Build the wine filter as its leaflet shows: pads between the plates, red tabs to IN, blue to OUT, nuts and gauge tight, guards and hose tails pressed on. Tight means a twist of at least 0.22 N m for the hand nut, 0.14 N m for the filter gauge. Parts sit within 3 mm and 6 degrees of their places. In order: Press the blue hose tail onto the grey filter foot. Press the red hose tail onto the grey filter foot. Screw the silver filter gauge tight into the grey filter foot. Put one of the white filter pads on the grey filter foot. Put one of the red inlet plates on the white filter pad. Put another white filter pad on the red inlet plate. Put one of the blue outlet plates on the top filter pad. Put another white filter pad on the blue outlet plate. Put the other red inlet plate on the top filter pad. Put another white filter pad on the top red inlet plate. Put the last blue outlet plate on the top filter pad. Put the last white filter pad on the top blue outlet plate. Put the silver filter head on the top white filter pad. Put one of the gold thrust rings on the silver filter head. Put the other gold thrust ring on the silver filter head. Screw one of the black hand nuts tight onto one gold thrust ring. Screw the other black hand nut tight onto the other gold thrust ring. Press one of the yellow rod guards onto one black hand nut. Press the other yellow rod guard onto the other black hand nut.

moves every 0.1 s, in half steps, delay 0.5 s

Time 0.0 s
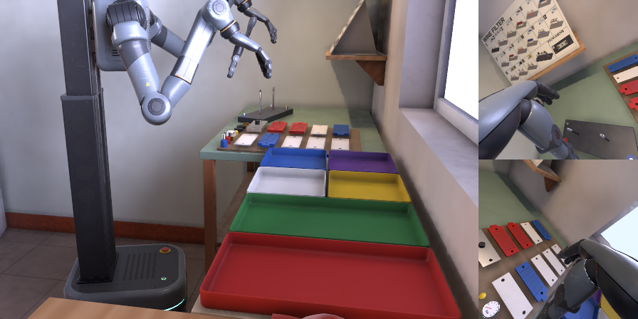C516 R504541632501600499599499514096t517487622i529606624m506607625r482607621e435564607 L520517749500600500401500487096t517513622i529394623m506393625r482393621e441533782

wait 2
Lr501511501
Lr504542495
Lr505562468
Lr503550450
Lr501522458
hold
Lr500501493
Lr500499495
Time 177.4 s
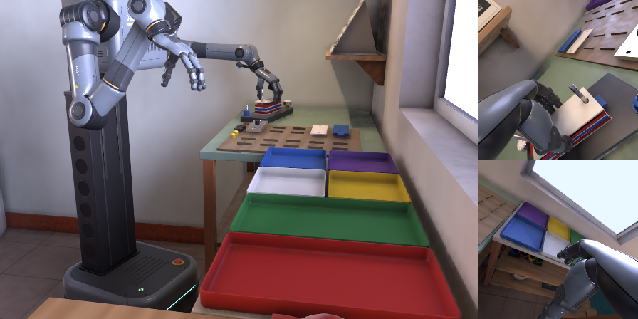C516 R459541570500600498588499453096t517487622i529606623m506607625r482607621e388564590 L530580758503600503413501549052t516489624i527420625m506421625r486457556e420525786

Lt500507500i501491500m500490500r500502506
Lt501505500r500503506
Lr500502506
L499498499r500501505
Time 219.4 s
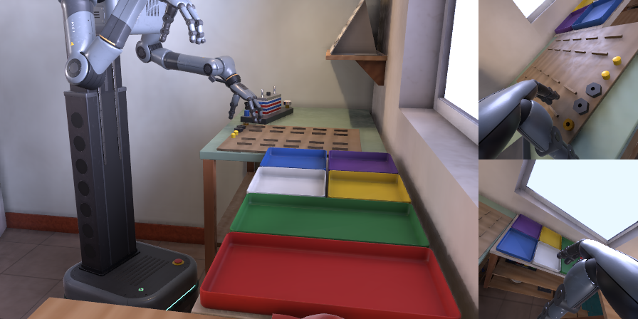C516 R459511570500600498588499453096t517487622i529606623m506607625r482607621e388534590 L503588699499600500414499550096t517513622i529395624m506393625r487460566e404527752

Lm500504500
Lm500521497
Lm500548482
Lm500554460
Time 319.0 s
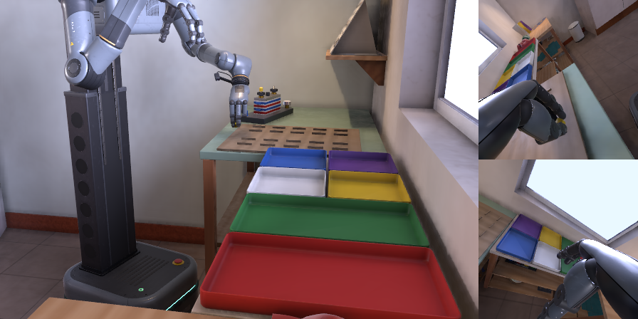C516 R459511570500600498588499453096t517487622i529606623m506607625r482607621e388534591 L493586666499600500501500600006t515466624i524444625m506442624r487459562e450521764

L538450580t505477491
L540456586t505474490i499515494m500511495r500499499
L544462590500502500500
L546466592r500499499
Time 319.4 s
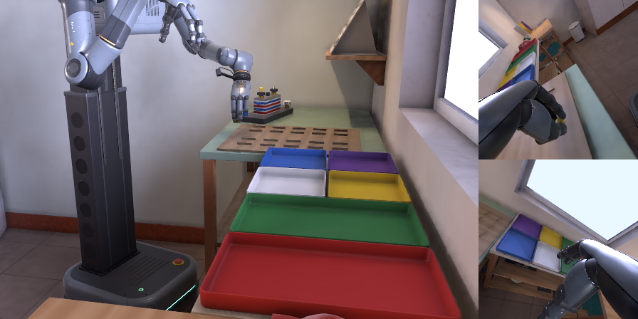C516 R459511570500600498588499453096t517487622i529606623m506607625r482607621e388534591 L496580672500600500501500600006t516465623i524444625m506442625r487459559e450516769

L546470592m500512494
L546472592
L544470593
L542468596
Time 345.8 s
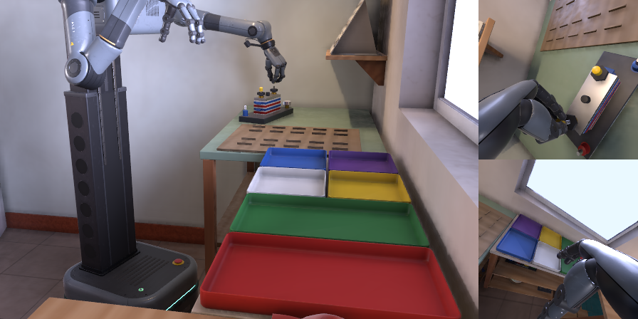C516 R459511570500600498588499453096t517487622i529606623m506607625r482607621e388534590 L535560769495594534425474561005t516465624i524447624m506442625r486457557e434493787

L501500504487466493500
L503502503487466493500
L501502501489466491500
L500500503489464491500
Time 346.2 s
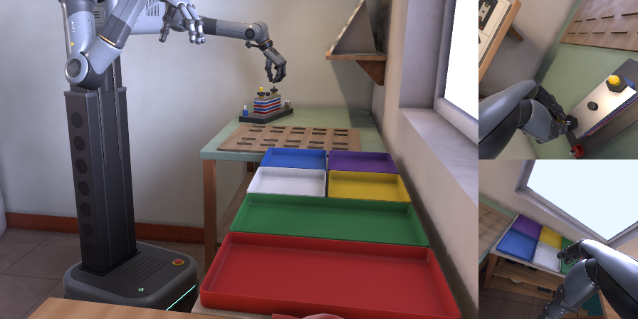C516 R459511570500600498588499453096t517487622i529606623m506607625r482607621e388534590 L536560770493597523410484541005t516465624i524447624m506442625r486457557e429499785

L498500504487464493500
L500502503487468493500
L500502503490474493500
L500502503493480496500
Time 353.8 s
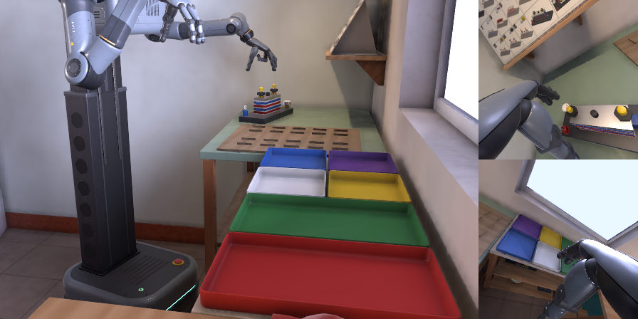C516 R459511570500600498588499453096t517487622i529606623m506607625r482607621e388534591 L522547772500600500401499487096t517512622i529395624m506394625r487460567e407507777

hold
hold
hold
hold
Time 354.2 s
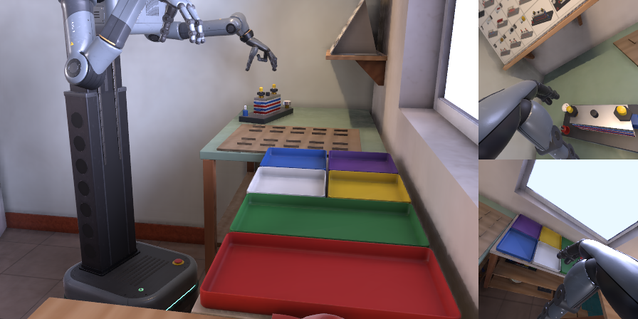C516 R459511570500600498588499453096t517487622i529606623m506607625r482607621e388534591 L522547772500600500401499487096t517513622i529394624m506393625r487460567e407507777

hold
hold
hold
hold
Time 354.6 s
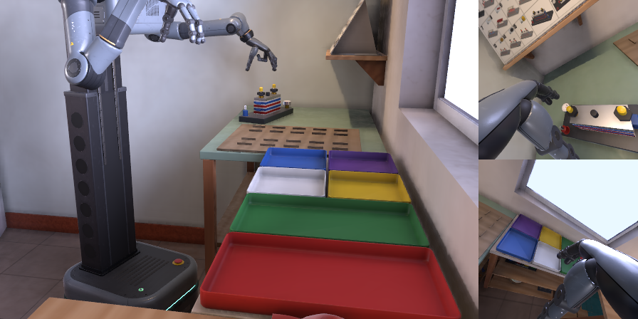C516 R459511570500600498588499453096t517487622i529606623m506607625r482607621e388534591 L522547772500600500401499487096t517513622i529394624m506393625r487460567e407507777

done
